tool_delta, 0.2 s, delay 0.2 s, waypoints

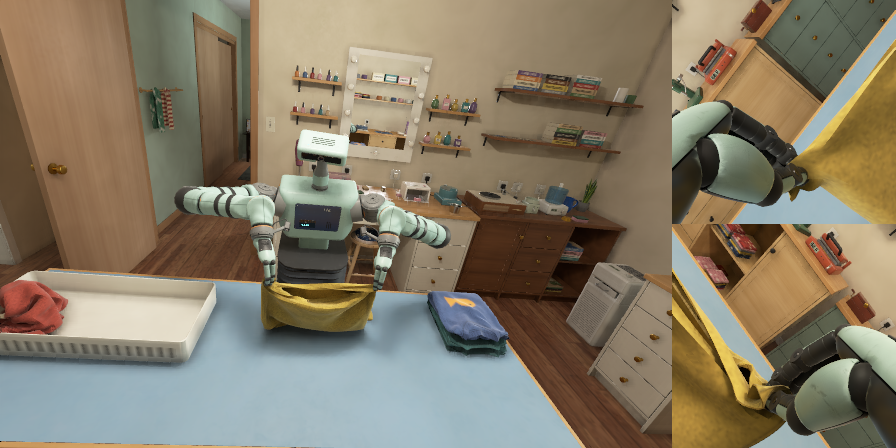R -130 495 687, 4 99 -13, 29 -13 -95, 0, tips 13 39 102, 19 45 104, 7 47 104. L 175 495 712, -2 99 -13, 13 13 98, 0, tips 17 -38 103, 19 -48 106, 6 -42 103. Base. Camera 1514, 5 41 91, 99 -11 0

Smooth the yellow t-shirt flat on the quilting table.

R490537550499501493500t505529480i497477487m498488493 L491463548502501507500t502466476i497529483m498510494 B500500500
